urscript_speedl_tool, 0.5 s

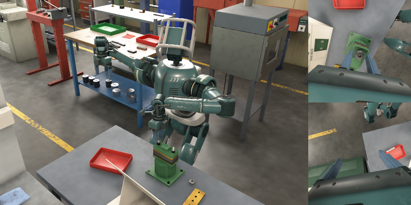R -300 702 1554, 0 100 0, 76 0 -65, 110. L 24 861 1142, -1 100 0, 54 0 84, 38. Base. Camera 1867, 0 50 87, 100 0 0

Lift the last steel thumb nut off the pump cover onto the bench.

speedl(in_tool([0.000, 0.000, 0.000, 0.00, 0.00, 0.00]), a=5) # right
rq_move(0) # right
speedl(in_tool([-0.001, 0.000, 0.001, 0.00, -0.01, 0.97]), a=5) # left
rq_move(166) # left
set_base([0.000, 0.000, 0.000])
